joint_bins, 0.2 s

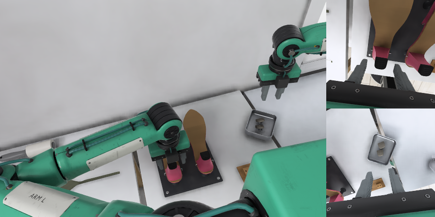R joints 88 36 -99 109 -95 81 -100, 536 -128 1002, 0 0 -100, -13 -99 0, 36. L joints 62 60 -83 133 68 -87 77, 395 241 948, 0 0 -100, 8 -100 0, 60. Torso joints 725. Camera 30 248 1612, 66 -2 -75, -16 -98 -12

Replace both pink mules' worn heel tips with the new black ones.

127 128 128 128 127 128 128 83 139 130 130 134 139 121 131 185 129
